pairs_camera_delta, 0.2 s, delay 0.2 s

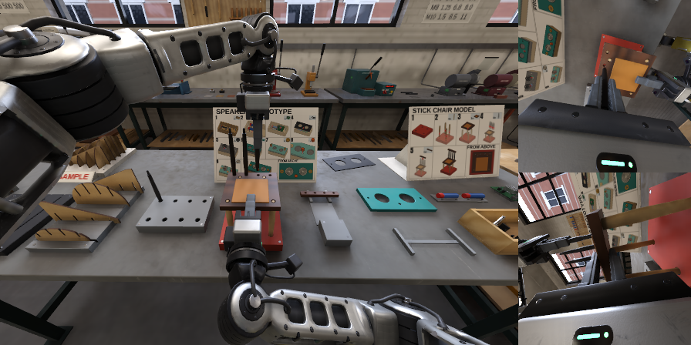R -19 73 409, 1 -58 82, 0 82 58, 18. L -3 -77 434, 0 82 57, 0 57 -82, 11. Base. Head 0 35. Camera 1287, 0 -82 -57

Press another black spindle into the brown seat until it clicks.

R: position x=+0 y=+0 z=+0 rotation rx=+0.1 ry=+0.0 rz=+0.0 grip=-17 | L: position x=+0 y=+3 z=+5 rotation rx=+0.2 ry=+0.0 rz=+0.0 grip=-11 | base forward=+0 left=+0 turn_left=+0.0
